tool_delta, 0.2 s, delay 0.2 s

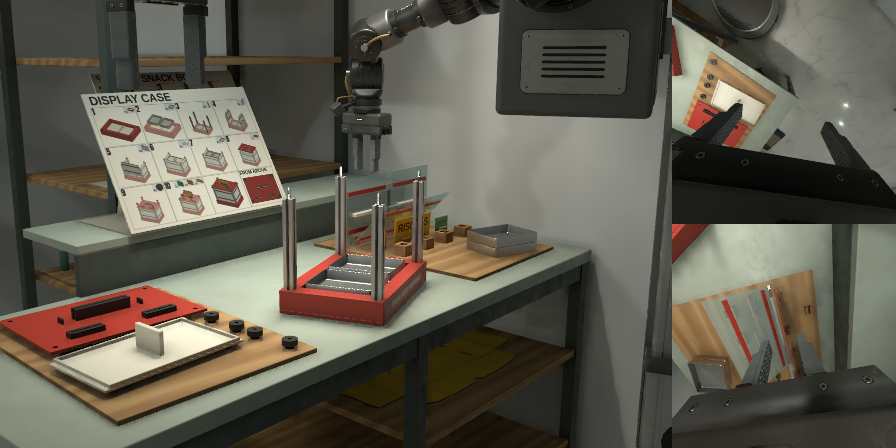R 70 264 1788, 0 100 -1, -75 0 66, 36. L -180 28 832, 0 100 0, -38 0 -93, 110. Base. Camera 454, 0 22 98, 100 0 0

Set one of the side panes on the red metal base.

R500501534499499500500 L500500500
